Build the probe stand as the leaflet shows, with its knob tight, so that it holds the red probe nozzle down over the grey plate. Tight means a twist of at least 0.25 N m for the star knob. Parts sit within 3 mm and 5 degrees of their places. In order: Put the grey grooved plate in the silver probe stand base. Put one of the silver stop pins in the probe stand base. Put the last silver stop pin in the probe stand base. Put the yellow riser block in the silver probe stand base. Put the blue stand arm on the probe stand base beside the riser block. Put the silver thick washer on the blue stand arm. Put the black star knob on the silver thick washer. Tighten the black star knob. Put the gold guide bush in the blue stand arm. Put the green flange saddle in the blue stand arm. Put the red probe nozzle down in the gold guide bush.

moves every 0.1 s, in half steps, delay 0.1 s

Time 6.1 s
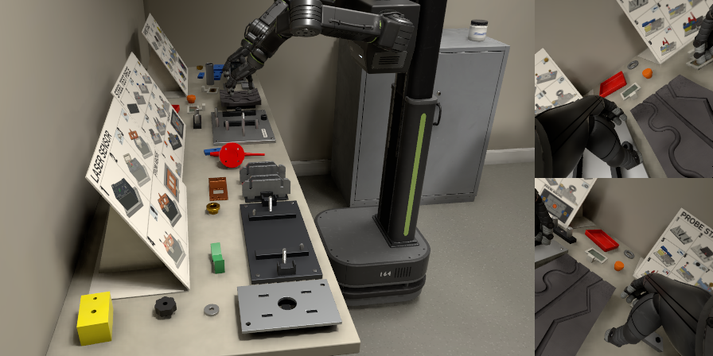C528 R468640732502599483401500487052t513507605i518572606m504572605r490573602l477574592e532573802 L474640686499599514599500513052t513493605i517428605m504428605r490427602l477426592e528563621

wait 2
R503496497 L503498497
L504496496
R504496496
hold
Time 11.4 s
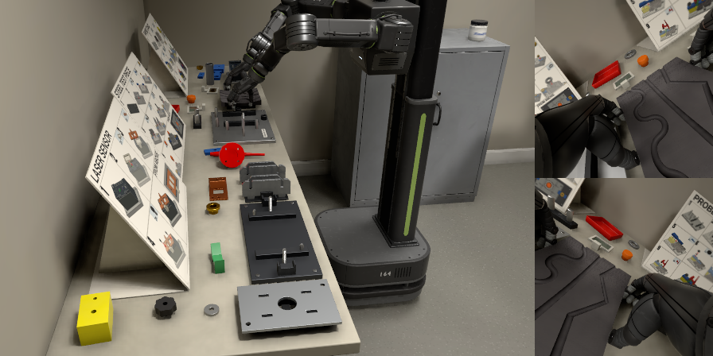C528 R469653728501599485400500493053t512507604i517572605m504572605r490573602l477574592e528581798 L475653688498599513598500519053t512493605i517428605m504428605r490427602l477426592e525575624

R505488491 L502490504t501493500i501504500
R504486493t505499500i504499500 L503484506t501495500i501503500
R504484493 L503482506i502502501
R504482493 L503482506t503499500m500499500
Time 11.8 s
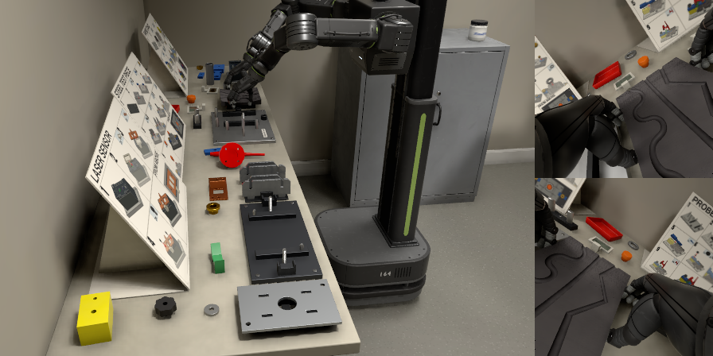C528 R469652728501599485400500493053t513507604i518572606m504572605r490573602l477574592e528581798 L475652688498599513598500519049t510490604i515429605m504430605r490427602l477426592e526574624

R504482493t504499501 L502482504t503500500i502501500
R504480493t503499501 L502482504
R504482493 L502482504t503501500
R504482493t503500500 L503482506
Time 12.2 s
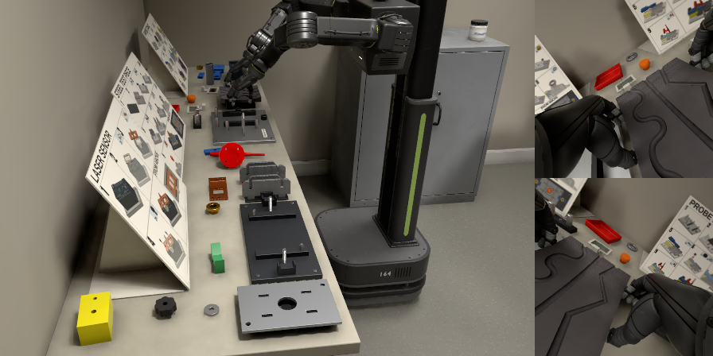C528 R469649728501599485400500493053t514506605i518572605m504572605r490573602l477574592e528579799 L475649688498599513598500519050t509491604i515428605m504429605r490427602l477426592e526573623

R504484493t500503500i500498500m500499500 L503484506
R504486493t500510499i499494500m500497500 L503486506i503500500
Rt501518498i499490499m500495499
R504494493t502516498i501491499 Lt503501500
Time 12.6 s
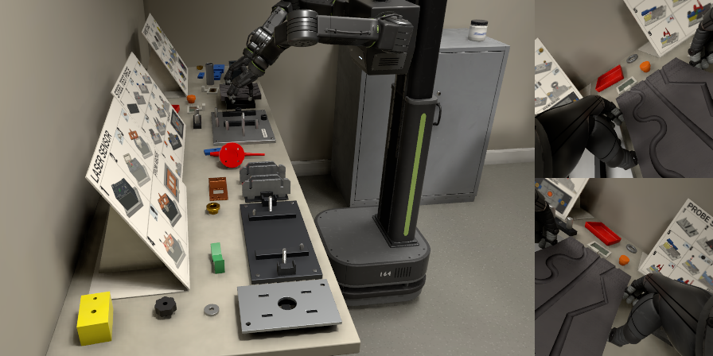C528 R469647728501599485400500493051t512508605i517571605m504572605r490573602l477574592e529579799 L475647688498599513598500519050t510492604i515429605m504429605r490427602l477426592e526571623

Rt502507499i502496500m500499500 Li502500501
Rt501497500i502500500 L502496504
Rt501493501i502502501m500502501
R504496493t501492501i502503500m500502500
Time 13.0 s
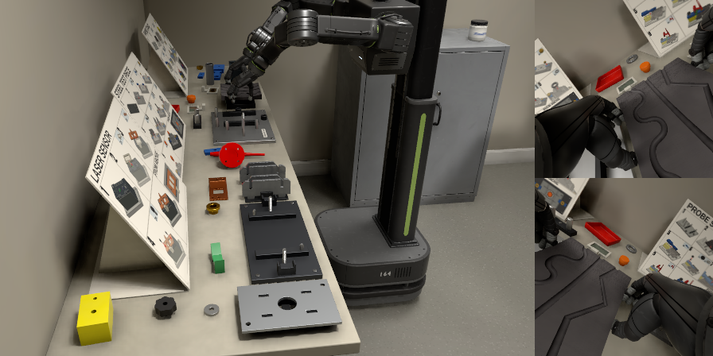C528 R469647728501599485400500493035t512520603i515567605m504569605r490573602l477574592e529578799 L475647688498599513598500519051t509492604i516429605m504429605r490427602l477426592e526571623

Rt501492501
Ri502502500m500502500
Rt501495500
Rt502496500i502502500
R504498487t502496500 L503496500
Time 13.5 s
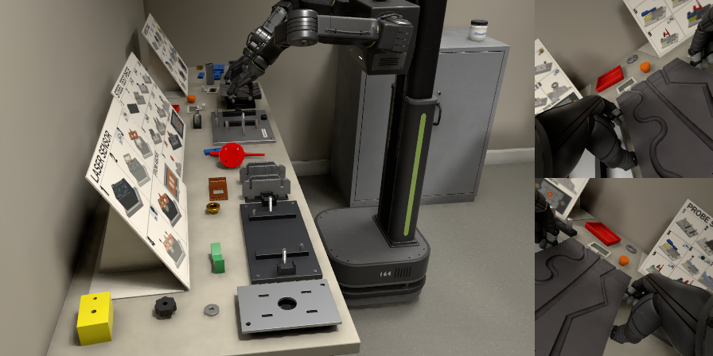C528 R469647728501599485400500493045t511512604i515570605m503571605r490573602l477574592e529578799 L475647689498599513598500519051t509492604i515429605m504429605r490427602l477426592e526571623

R505498480 L502496491
R506498467t502496500 L503496479
R505496456 L504496463
R507496442 L506498446
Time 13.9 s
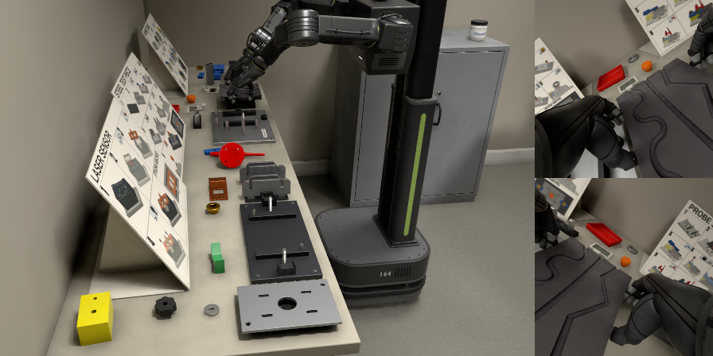C528 R469647726501599485400500493047t510511604i515570605m503571605r490573602l477574592e528579798 L475647686498599513598500519051t509492604i515428605m504429605r490427602l477426592e526571622

R508496432 L508498432
R509498425 L509498422
R509498422 L509496416
R508496420 L510498415
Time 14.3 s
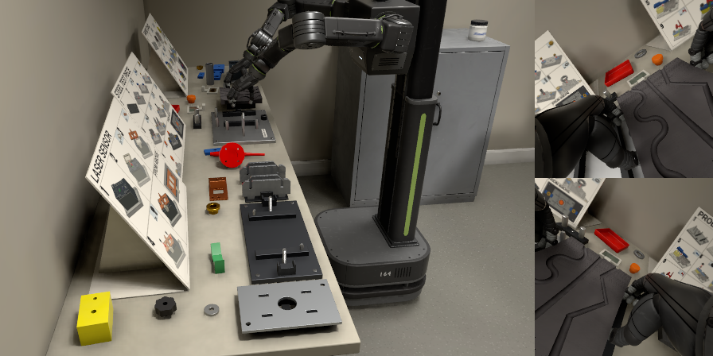C528 R470647717501599485400500493049t511509604i516571605m503571605r490573602l477574592e523579791 L475647677498599514598500519051t510492604i516428606m504429605r490427602l477426592e530571613

R509498422 L509498413
R509498422 L509498413
R509498422t500499500i502499500m500501500 L510498412t500501500m500499500
R508498423 L510498412
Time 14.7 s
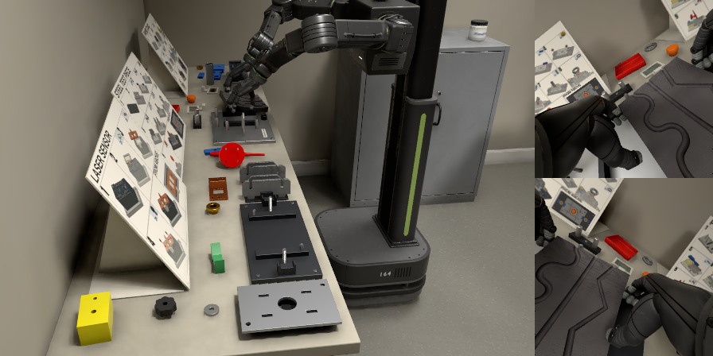C528 R471647703501599485400500492051t513508604i516572605m503571605r490573602l477574592e517581782 L477647661498599514598500518051t512493604i517429606m504429605r490427602l477426592e536571601

R509498425i502500500 L510498412i501499499
R508500429i501500500 L509498419
R508498432 L507498433i500499500
R507498439i499500500 L506500449
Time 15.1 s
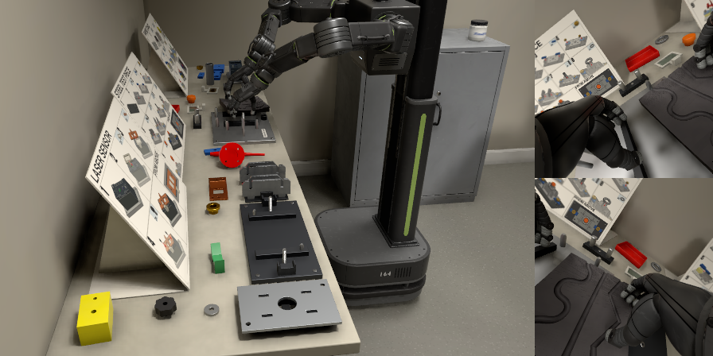C528 R472647691501599485400500492052t512507604i518572605m503572605r490573602l477574592e513582771 L478646648498599514598500518052t512493604i518428605m504428605r490427602l477426592e544571591

R506498452 L504500466
R506498467 L502500480
L502498491
hold
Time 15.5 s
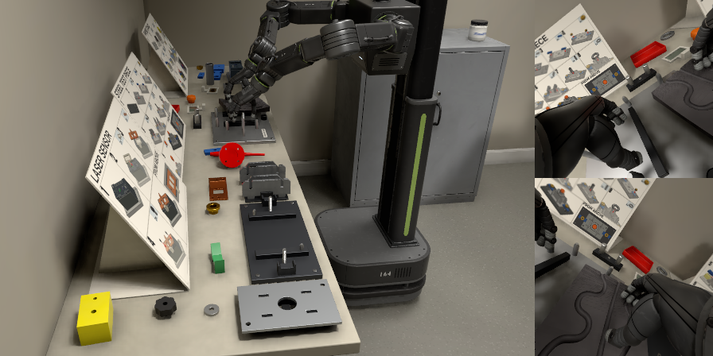C528 R473647682501599485400500492052t512507604i517572605m503572605r490573602l477574592e511584763 L478647641498599514598500518053t512493604i518428605m504428605r490427602l477426592e548572587

hold
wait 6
R500492506t500498500i500501500m500501500r500501500l500501500 L502494507t500501500i500499500m500499500r500499500l500499500
R501484511i500502500m500502500r500502500l500502499 L501488514t500503500i500498500m500497500r500498500
R498480523500496500500t500497500e504482520 L501482525499498501500l500498500e484486515
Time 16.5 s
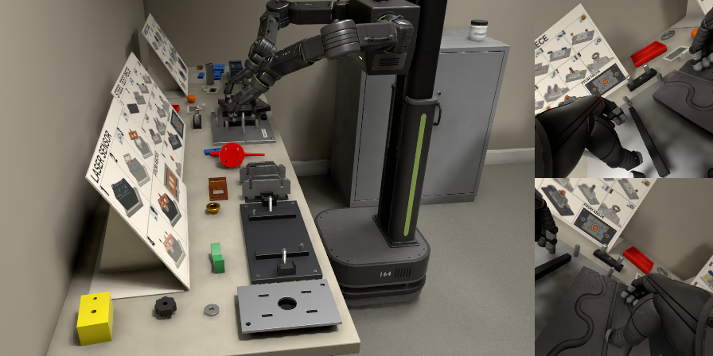C528 R473646682501599485400500492053t512507604i517572605m503572605r490573602l477575592e511584763 L478646641498599514598500518053t512493604i518427605m504428605r490427602l477425592e549572587

R496480534501492501500 L503478532499494501500
R494488543500486503500m500501500 L512484538497488503500
R491496549500482503500 L520492543496482502500
R491502551500478503500 L525498544496480502500
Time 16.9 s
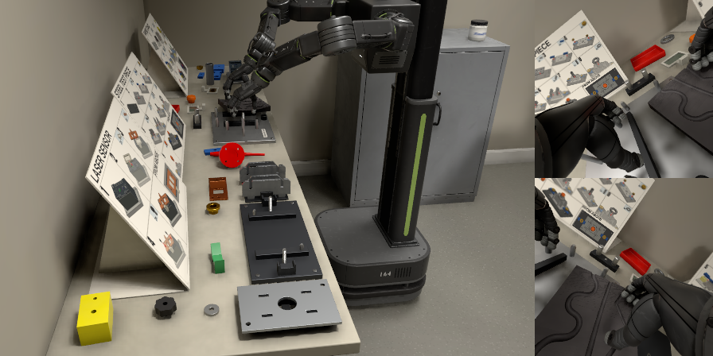C528 R472643686501599485401499488057t512504604i517574605m503574605r490575602l477573592e512581768 L479644645497599513598500521058t512496604i518426605m503425605r490425602l477425592e546570589

R490504553500478503500 L528500544494478503500
R490504553500478503500 L528502544494476503500
R491504551500478503500 L528502544494476503500e464502546
R492506544500482503500e516496539 L523506540496480502500
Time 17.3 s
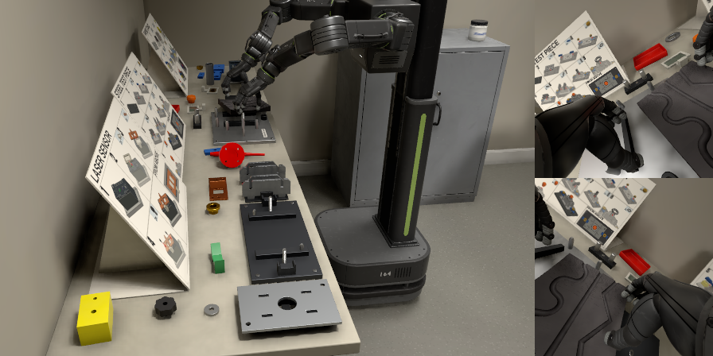C528 R470644693501599486403498478057t512504604i517574605m503575605r490575602l477573592e515581777 L482644651494599510595502531058t512496604i518426605m503425605r490425602l477425592e541571594

R495512536500486503500 L517510535496486502500
R497518521 L511514529497492500500
R500526508500496500500 L505518524
R503528500 L502520515500498500500
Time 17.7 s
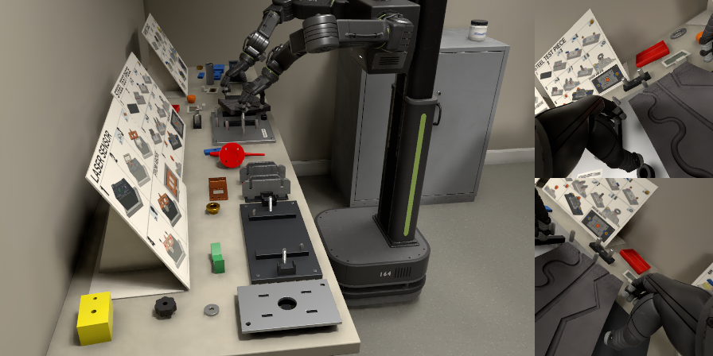C528 R469646701501599486406496467057t512504604i517574605m503575605r490575602l477573592e518581783 L485645658492599507591504542058t512496604i518426605m503425605r490425602l477425592e536571601

R504524496 L502520510
R503520497 L503516506
R503514500 L503512503
L501506501
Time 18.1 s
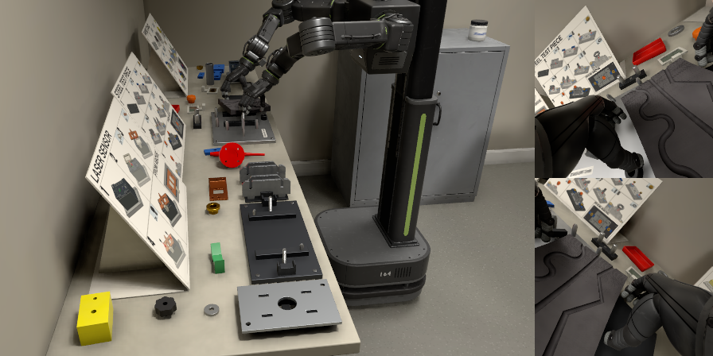C528 R469650701501599486406497467057t512504604i517574605m503575605r490575602l477573592e517583782 L486649660492599507590504543058t512496604i518426605m503425605r490425602l477425592e535574603

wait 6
L501498501
hold
hold
L503500503
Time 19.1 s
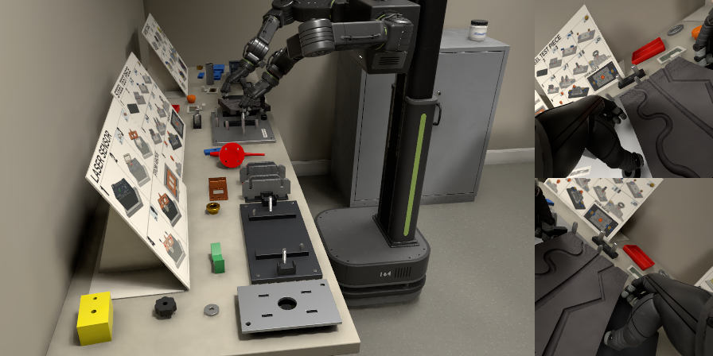C528 R469651701501599486406496467057t512504604i517574605m503575605r490575602l477573592e517584782 L485650661492599507590504543058t512496604i518426605m503425605r490425602l477425592e534574603

R504500496 L500502506
R505500491 L499504507
R507498490 L496502510
R507498490 L498500511
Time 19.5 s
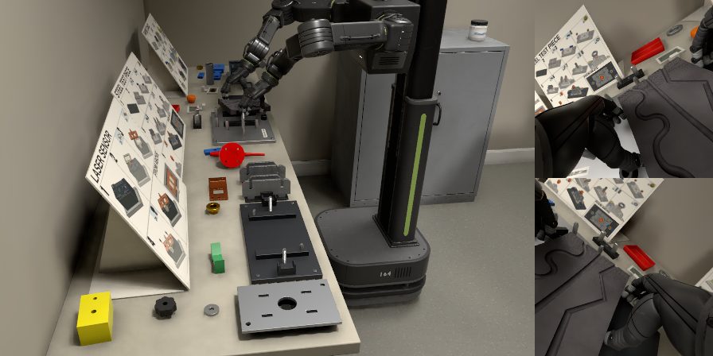C528 R469652700501599486406496467057t512504604i517574605m503575605r490575602l477573592e517584782 L485650662492599507590504543058t512496604i518426605m503425605r490425602l477425592e534575604

R508498488 L498500511
R508498488 L498500511
Ri502501501 Lt503500500
Rt503499501i502501501 Lt504500501
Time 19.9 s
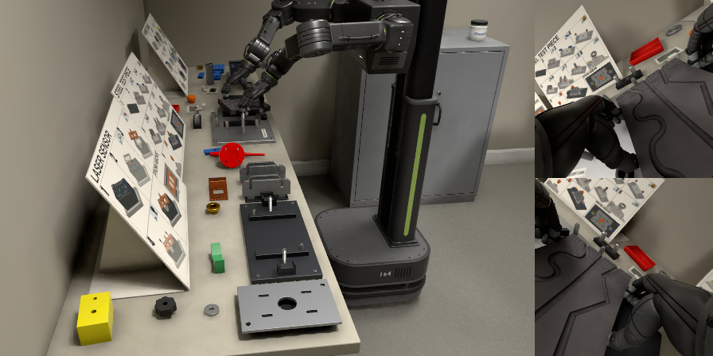C528 R469651699501599486406496467057t510504604i515574605m503575605r490575602l477573592e517584781 L485650663492599506590504543058t509496604i515425605m503425605r490425602l477425592e533575605

R505498491t504499501
Rt505499501i503500500 L499498507t506501501i504500500
R505500491t506499500i505500500 Li505500500
Rt504502500i504500500m500499500 Lt507501500
R507500490t504508500i503497500m500497500 Lt505498500i504502500m500501500
Rt504513500i503494501m500496500 Lt504493500i503504500m500502500
Rt504509500i503495500m500498500 Lt503490500i503506501m500503500
